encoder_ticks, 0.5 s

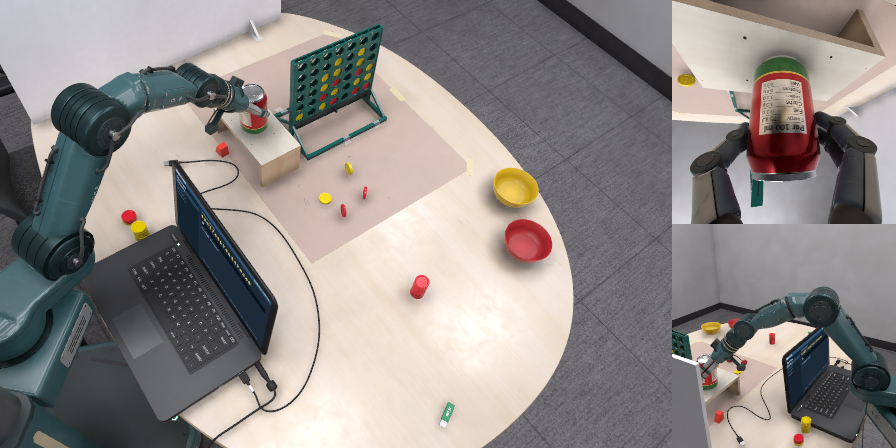R joints 27 0 31 89 0 19 -90, 646 -297 164, 59 -30 -75, 45 89 0, 60, tips 0 -39 122, 10 35 123, -10 35 123. Torso joints 554. Camera -212 -537 1079, 54 0 -84, 15 -98 9
2357,2045,2399,3055,2050,2261,1023,60,0,-39,122,10,35,123,-10,35,123,554

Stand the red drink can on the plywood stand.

2357,2045,2397,3059,2050,2259,1023,68,0,-44,122,10,40,123,-10,40,123,554
